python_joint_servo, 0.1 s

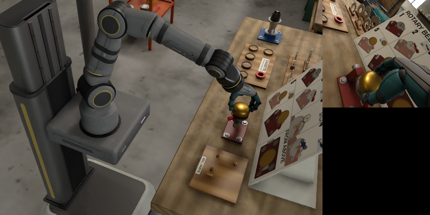R joints -52 11 -47 100 34 41 -42, 516 127 109, 0 0 -100, 86 50 0, 52, tips 13 8 105, 18 72 106, 3 72 106. Torso joints 427. Base. Camera 561 -701 855, -26 67 -70, 92 40 4
arm.servo_j([-0.910, 0.198, -0.828, 1.750, 0.593, 0.719, -0.737])
arm.gripper.move(0.052)
arm.move_thumb(0.013, 0.008, 0.105)
arm.move_index(0.018, 0.072, 0.106)
arm.move_middle(0.003, 0.072, 0.106)
torso.move(0.427)
base.move(0.000, 0.000, 0.000)

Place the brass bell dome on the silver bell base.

arm.servo_j([-0.902, 0.207, -0.821, 1.758, 0.610, 0.707, -0.752])
arm.gripper.move(0.037)
arm.move_thumb(0.014, 0.022, 0.104)
arm.move_index(0.018, 0.062, 0.105)
arm.move_middle(0.003, 0.067, 0.105)
